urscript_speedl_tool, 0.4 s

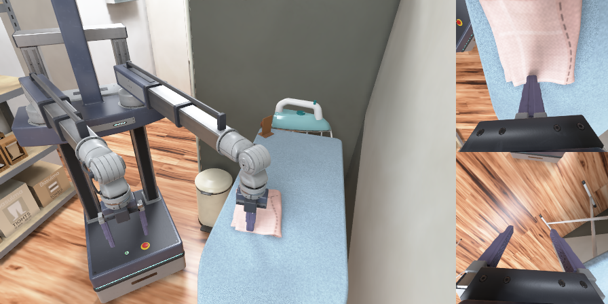R -277 615 498, 0 100 0, 89 0 45, 80. L 64 615 533, 0 100 0, 98 0 -21, 0. Camera 1509, 0 56 83, 100 0 0

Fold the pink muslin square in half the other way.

speedl(in_tool([-0.001, 0.000, 0.000, 0.00, 0.00, 0.00]), a=5) # right
rq_move(0) # right
speedl(in_tool([0.024, -0.026, -0.001, 0.00, 0.00, 0.00]), a=5) # left
rq_move(255) # left
